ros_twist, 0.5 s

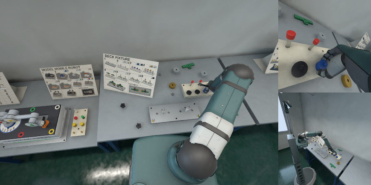R 608 -352 51, 0 0 -100, 83 -56 1, 32, tips 15 23 125, 24 69 126, 6 70 126. Base. Head 2 58. Camera 9 175 947, 53 2 -85, 3 -100 0

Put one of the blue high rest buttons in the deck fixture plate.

twist: {linear: {x: -0.003, y: 0.006, z: 0.069}, angular: {x: 0.00, y: 0.00, z: 0.00}}
gripper: {position: 0.017}
thumb: {thumb_x: -0.001, thumb_y: 0.005, thumb_z: -0.002}
index: {index_x: 0.000, index_y: 0.000, index_z: 0.000}
middle: {middle_x: 0.000, middle_y: -0.002, middle_z: -0.001}
cmd_vel: {linear: {x: 0.000, y: 0.000}, angular: {z: 0.000}}
head: {pan: 0.00, tilt: 0.00}
